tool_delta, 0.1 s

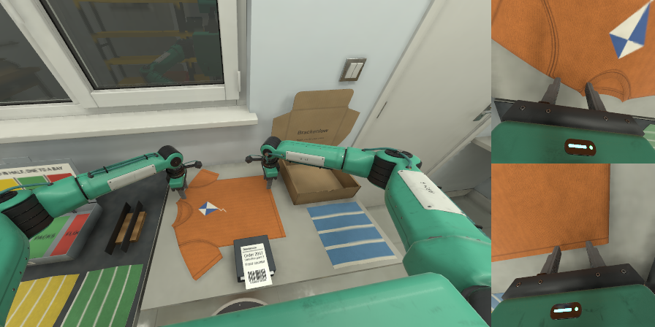R 105 608 516, 1 100 0, -14 0 99, 50. L -280 610 460, 0 100 -1, 14 -1 -99, 50. Base. Camera 647, 0 69 73, 100 0 0

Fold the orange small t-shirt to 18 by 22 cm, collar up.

R500500512 L500500510500500500500 B500500500
